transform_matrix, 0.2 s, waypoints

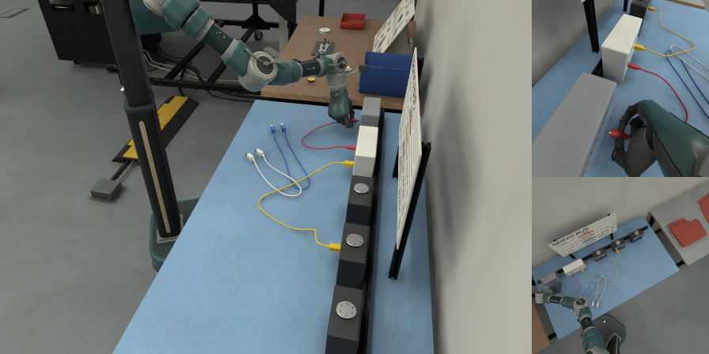R 651 -210 32, 49 9 -87, -46 -82 -35, 2, tips 17 34 107, 20 56 108, 7 46 62, -10 43 55, -22 42 50. Base. Camera 118 -1442 845, 13 77 -63, 98 -19 -3
matrix: 0.743 -0.459 0.486 0.651 -0.567 -0.818 0.094 -0.210 0.355 -0.346 -0.869 0.032; gripper: 0.002; thumb: 0.017 0.034 0.107; index: 0.020 0.056 0.108; middle: 0.007 0.046 0.062; ring: -0.010 0.043 0.055; little: -0.022 0.042 0.050
base: 0.000 0.000 0.000

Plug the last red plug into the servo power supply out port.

matrix: 0.744 -0.458 0.486 0.654 -0.566 -0.819 0.094 -0.211 0.355 -0.345 -0.869 0.032; gripper: 0.000; thumb: 0.018 0.043 0.102; index: 0.021 0.047 0.103; ring: -0.010 0.043 0.056
